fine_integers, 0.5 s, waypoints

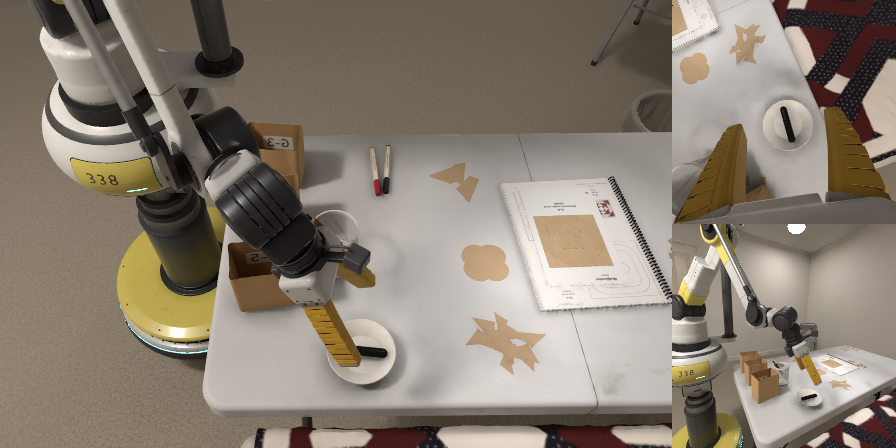R 469 434 127, 9 44 -89, 98 -20 0, 98. Camera 802 402 806, -59 0 -80, 1 100 -1
46936,43426,12733,-21732,-17667,-5173,9847

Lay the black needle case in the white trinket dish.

46787,42921,15360,-21674,-17603,-5251,11100
